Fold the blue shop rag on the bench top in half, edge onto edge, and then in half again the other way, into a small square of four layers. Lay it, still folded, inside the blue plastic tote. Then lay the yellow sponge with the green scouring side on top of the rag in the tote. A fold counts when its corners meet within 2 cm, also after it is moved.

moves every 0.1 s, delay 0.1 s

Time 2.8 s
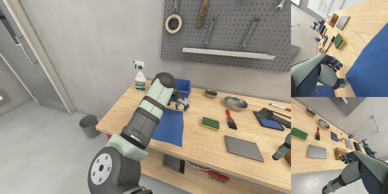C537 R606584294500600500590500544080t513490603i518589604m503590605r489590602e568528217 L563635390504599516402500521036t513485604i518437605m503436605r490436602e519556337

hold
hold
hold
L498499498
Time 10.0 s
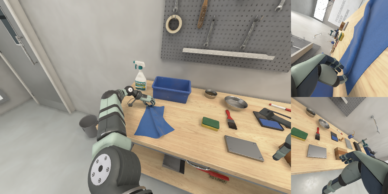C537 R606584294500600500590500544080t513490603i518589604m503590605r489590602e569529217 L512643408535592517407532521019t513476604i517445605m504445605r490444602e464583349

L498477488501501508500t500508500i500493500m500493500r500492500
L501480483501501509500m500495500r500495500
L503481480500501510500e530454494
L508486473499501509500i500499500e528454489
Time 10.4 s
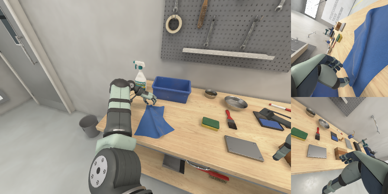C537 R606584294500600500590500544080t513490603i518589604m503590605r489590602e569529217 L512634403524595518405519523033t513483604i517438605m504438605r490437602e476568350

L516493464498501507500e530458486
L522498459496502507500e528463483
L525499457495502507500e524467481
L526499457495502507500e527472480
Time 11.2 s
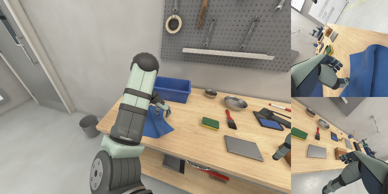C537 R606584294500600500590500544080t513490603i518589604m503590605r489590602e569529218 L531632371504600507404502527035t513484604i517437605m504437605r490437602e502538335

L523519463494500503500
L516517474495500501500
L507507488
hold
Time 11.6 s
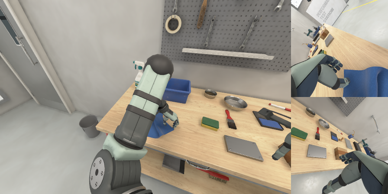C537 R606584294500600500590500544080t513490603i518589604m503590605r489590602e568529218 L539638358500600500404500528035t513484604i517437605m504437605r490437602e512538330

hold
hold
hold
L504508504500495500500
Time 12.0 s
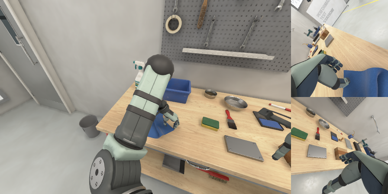C537 R606584294500600500590500544080t513490603i518589604m503590605r489590602e569529218 L540638357500600500404500528035t513484604i517437605m504437605r490437602e513538330

L508517507500491500500
L506517505500494500500
L502512502
L500509500
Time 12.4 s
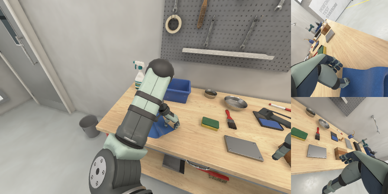C537 R606584294500600500590500544080t513490603i518589604m503590605r489590602e568529218 L542645360500600500402500520035t513484604i517437605m504437605r490437602e514542333

L499508498t500499500i500502500m500501500r500502500
L498505498t500498500i500501500r500504500
L496504499t501492500i500504500m500502500r500506500
L496504500t501487498i500507499m500503499
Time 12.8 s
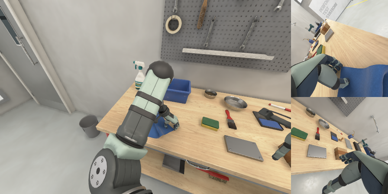C537 R606584294500600500590500544080t513490603i518589604m503590605r489590602e569529218 L542647361500600500402500520034t512484604i517437605m504438605r490439602e514544335

L495504500t502486497i500509498m500504499
L495504499t501487497i500509498m500504499r500502500
L494504499t501492498i500507499m500504500r500503500
L494503500
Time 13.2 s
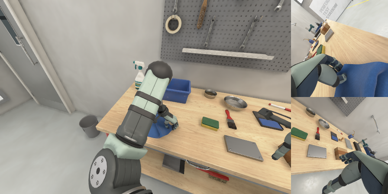C537 R606584294500600500590500544080t513490603i518589604m503590605r489590602e568529218 L541647360501600500402501520015t513470602i517443604m504442604r490443602e513544335

L493503500t500497500i500506500m500503500r500503500
L493503500m500503500r500503500
L493503500t500497500i500506499m500503500r500503500
Li500506499m500503500r500503500
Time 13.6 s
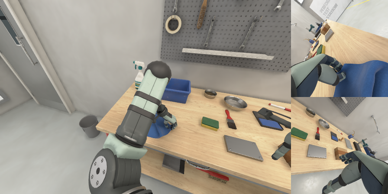C537 R606584294500600500590500544080t513490603i518589604m503590605r489590602e568529218 L540647361501600500402501520008t514467601i517446604m504445604r490447602e513545336

Lt500497499i500506499r500503500
Lt500497499i500505499m500503499r500503500
L496500499500498501500m500503500
L492486498500492499500
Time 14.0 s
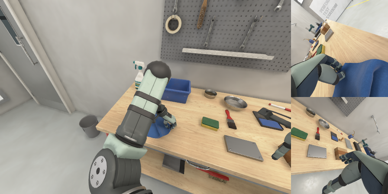C537 R606584294500600500590500544080t513490603i518589604m503590605r489590602e568529218 L539647361501600500402501520002t514464601i517451603m504448604r490450602e512545336

L489470497500487497500t500497499r500501500
L483463495500486495500i500503500m500501500r500501500
L476465494500487494500m500502500r500502500
L469472494500489494500t500496499i500504499
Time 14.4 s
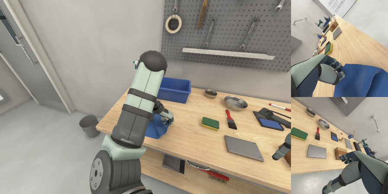C537 R606584294500600500590500544080t513490603i518589604m503590605r489590602e568528218 L533635360506600500400506501000t514464601i517452604m504450604r490452602e507535330

L465479494500490493500i500504499r500502500
L461485493500490492500t500495499m500502500
L459491492501490493500i500505499
L458499491501490493500r500501500
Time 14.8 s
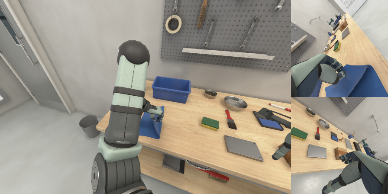C537 R606584294500600500590500544080t513490603i518589604m503590605r489590602e569529218 L518627357517598503403517485000t513464601i518452604m504451604r490454602e495528328

L458506491502491492500t501494498i499506498m500502499r500502500
L460514492502491491500m500503499
L466518493502491491500
L480513495501494495500i500506498
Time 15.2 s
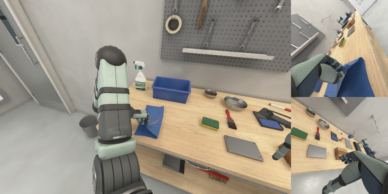C537 R606584294500600500590500544080t513490603i518589604m503590605r489590602e569529218 L503629355527596508408529474000t513464602i517452605m504452604r490455602e477533333

L493505497t501493498
hold
Li500507498
Lr500501500
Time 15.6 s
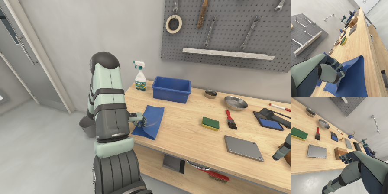C537 R606584294500600500590500544080t513490603i518589604m503590605r489590602e569529218 L498633354531594511411533469000t513463602i518452605m504453604r490456602e471538335

Lt501493497m500503499
Li499508497
L499498499r500501500
hold
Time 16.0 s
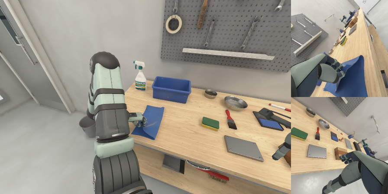C537 R606584294500600500590500544080t513490603i518589604m503590605r489590602e569529218 L498633354531594510411533469000t513463602i518452605m503453604r490456602e471538335

hold
hold
hold
L488510498501497498500
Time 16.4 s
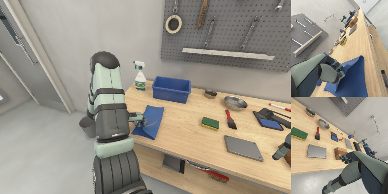C537 R606584294500600500590500544080t513490603i518589604m503590605r489590602e569529218 L498632354531594511411533469000t513464602i518452605m503453604r490457602e471537335

L478520497502494496500
L477524497502493496500
L483522497502494497500
L492514497501496498500t500498499i500504498m500499500r500497500
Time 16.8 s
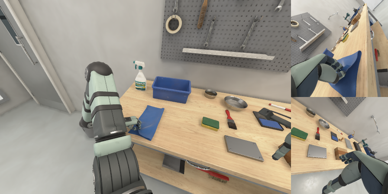C537 R606584294500600500590500544080t513490603i518589604m503590605r489590602e569529218 L491641354535593515415538463000t513463602i518452605m503453604r490457602e463547339

Lt500507501i500497499m500494500r500492500
Lt499514502i500492500m500491501r500488500
Lt500515502i500490501m500492501r500491500
Lt500510502i500493501r500492500
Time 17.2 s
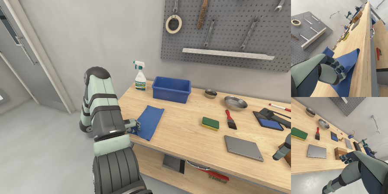C537 R606584294500600500590500544080t513490603i518589604m503590605r489590602e569529218 L490643353535592517417539461012t513471604i518448605m503447605r490449602e460552341

hold
Lt500501500m500499500
L499498498500500501500
L495491496498500505500t500503500i500496500m500496500r500496500
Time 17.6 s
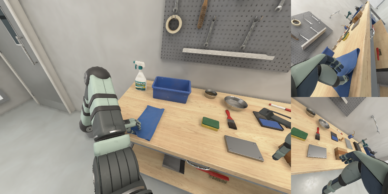C537 R606584294500600500590500544080t513490603i518589604m503590605r489590602e569529218 L490643353535592517417539461022t513478605i518443605m503444605r490443602e460552340

L491483495495500510500t500506500i500494500m500493500r500494500
L491481497494501513500
L494482499494501513500
L495483500494500513500
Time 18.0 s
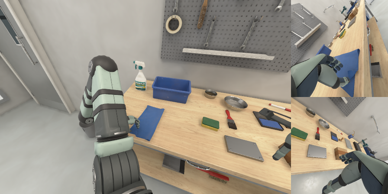C537 R606584294500600500590500544080t513490603i518589604m503590605r489590602e569529218 L486637352521597510411523459033t513483605i518438605m503437605r490437602e468541337

L495485501495500513500
L497490500497501508500
hold
L499499499500500500500
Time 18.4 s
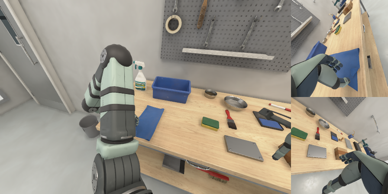C537 R606584294500600500590500544080t513490603i518589604m503590605r489590602e569529218 L484632353506600503409507459035t513484605i518437605m503437606r490437602e481532332

hold
hold
Lt500503501i500496501m500504498
Lt500511501i498487501m500515489r500511495
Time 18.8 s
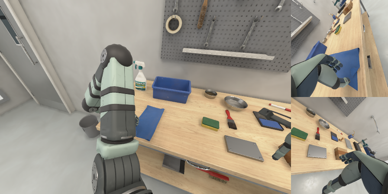C537 R606584294500600500590500544080t513490603i518589604m503590605r489590602e569529218 L484632353506600503409507459035t513484605i518437605m503437605r490437602e482532332

Lt500520500i496479500m501525473r501526480
Lt500523498i495478498m502522465r502528464
Lm502512469r501518461
Lr500505474
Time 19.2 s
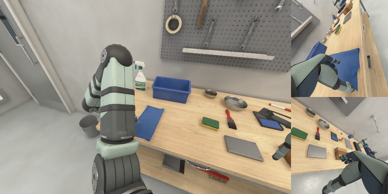C537 R606584294500600500590500544080t513490603i518589604m503590605r489590602e569529218 L484632353506600503409507459050t513501605i514417606m504460581r491461584e482532332

Lt500504499r501501487
Lm500500497r501500495
hold
Li500501500
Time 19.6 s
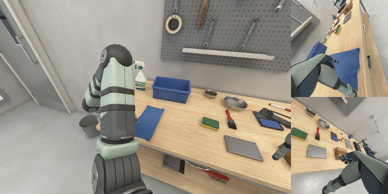C537 R606584294500600500590500544080t513490603i518589604m503590605r489590602e569529218 L484632353506600503409507459060t513511603i513413604m505463563r492466556e482532332

L500500499t500496501i500504501r500500499
L501502498t500493502i500507501
L502503498t500490501i500508500
L503504498500499500500t500489500i500507499
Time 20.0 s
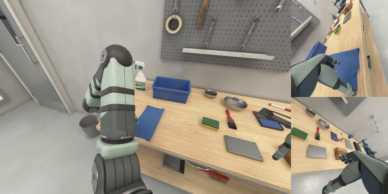C537 R606584294500600500590500544080t513490603i518589604m503590605r489590602e569529218 L485633353506600503409507459052t513507604i513421607m505463563r492466555e482532332

L503504498t500489500
L502503498t500490500i500505499
L502503498t500490500i500507500
L502504498500499500500t500489500i500509500
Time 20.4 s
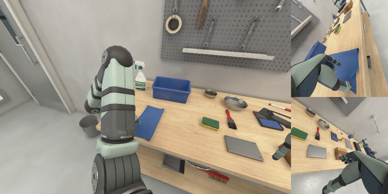C537 R606584294500600500590500544080t513490603i518589604m503590605r489590602e569529218 L486635352506600503409507458036t513494605i513428605m505463563r492466555e482533333

L503504498t500491500i500510500
L503503498t500496500i500505500
L503503498t500498500i500504500
L503503498t500497500
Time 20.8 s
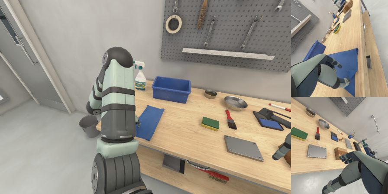C537 R606584294500600500590500544080t513490603i518589604m503590605r489590602e569529218 L488637352506600503410507457022t513485605i513438606m505463563r492466555e482534334

L502503498500499500500t500497499i500506499m500500499
L502504498t500499500i500501500m500501500
L502505498t500499500
L502506498
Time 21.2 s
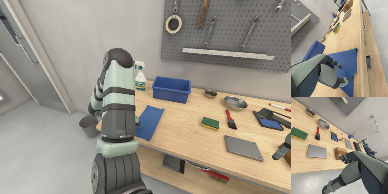C537 R606584294500600500590500544080t513490603i518589604m503590605r489590602e569529218 L489639352506600503410507456018t513482604i513441605m505464562r492466555e482535335

L501508499
L500510499m500499500
L499510498
L499510498
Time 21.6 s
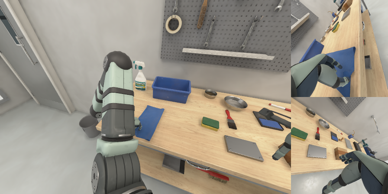C537 R606584294500600500590500544080t513490603i518589604m503590605r489590602e569529218 L489643352506600503410507456018t513482605i513440606m505464562r492466555e481538337

L500507499
hold
hold
hold
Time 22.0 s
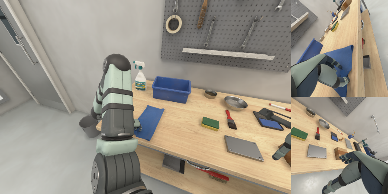C537 R606584294500600500590500544080t513490603i518589604m503590605r489590602e569529218 L489645352506600503410507456018t513482605i513439606m505463562r492466555e479540339

hold
hold
hold
L500499498
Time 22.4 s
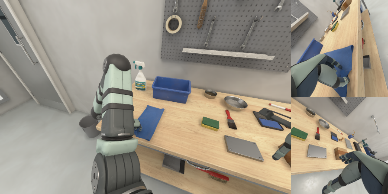C537 R606584294500600500590500544080t513490603i518589604m503590605r489590602e569529218 L489645352506600503410507456018t513482605i513439606m505463562r492466555e479540339

hold
hold
Lt500499500i500501500
L499500499t500498500i500502500
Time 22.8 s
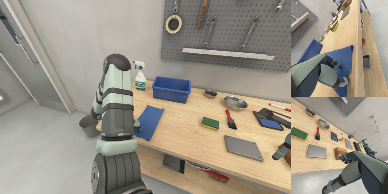C537 R606584294500600500590500544080t513490603i518589604m503590605r489590602e569529218 L490645352506600503410507456018t513482605i513439606m505463562r492466555e480540339

L498501498t500493499i500507499m500500499r500500499
L497501498t500497500i500503500m499500500r499500500
L497500498i500502500m500501500
L497499497t500495499i500506499m500500499r500500499
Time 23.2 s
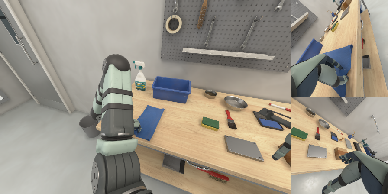C537 R606584294500600500590500544080t513490603i518589604m503590605r489590602e569529218 L489646351506600503410507456012t513478604i513444605m505463562r492466555e479541339

Lt500498500i500503500m500500501r500500501
L498499498t500496500i500505500
L497500498i500503501m500500501r500500501
Lt499497500i500504500
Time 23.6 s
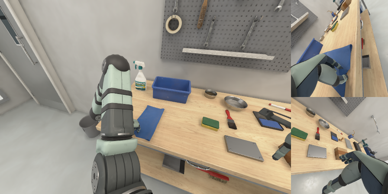C537 R606584294500600500590500544080t513490603i518589604m503590605r489590602e569529218 L488646351506600503410507456007t513475604i513448605m505463563r491466556e478541339

L499499498t499496500i500504500
L499499498t499496500
Lt501497499i501505498m500500499
Lt501492497i502511496m500500498r500500498
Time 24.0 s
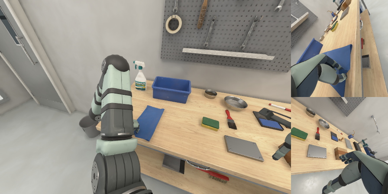C537 R606584294500600500590500544080t513490603i518589604m503590605r489590602e569529218 L488646351506600503410507456001t512471604i513451606m505463563r491466556e478541339

Lt502487495i503515494m500500497
Lt501489496r500500497
Lm500500497
Lm500500497r500500498
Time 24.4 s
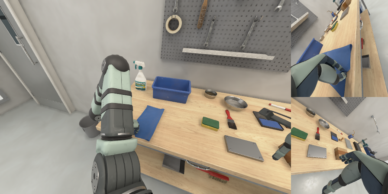C537 R606584294500600500590500544080t513490603i518589604m503590605r489590602e569529218 L488646351506600503410507456000t514469603i516457604m505463560r491466553e478541339

L500497498501500499500r500500498
L503488497503502494500m500500497r500500498
L507478497504504489500r500500498
L510473498505504488500m500500497r500500498
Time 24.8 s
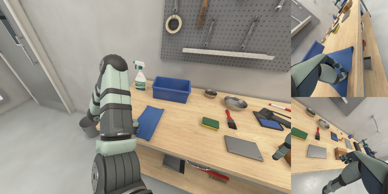C537 R606584294500600500590500544080t513490603i518589604m503590605r489590602e569529218 L489642350512599506410513459000t514469603i516457604m505463556r491466551e477541339

L512473499505504488500r500499498
L515473501505505489500m500500498r500499498e487489489
L517474504504506490500m500499498r500499498e487488487
L515476507503506491500e492491490
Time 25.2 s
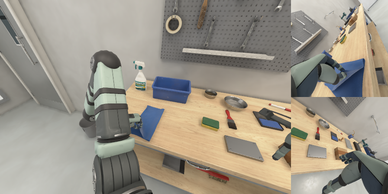C537 R606584294500600500590500544080t513490603i518589604m503590605r489590602e569529218 L496631351529595511411532467000t514468603i516457604m505463554r491465549e472537335

L513477509502506492500r500499499
L511479511502505494500r500499499
L509482511501504497500
L505488506501502498500
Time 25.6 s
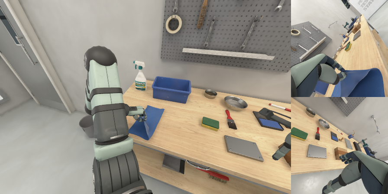C537 R606584294500600500590500544080t513490603i518589604m503590605r489590602e569529218 L502621356540591511412541475000t514468603i516456604m505462553r491464547e470533331

hold
hold
L499499499500500500500
hold
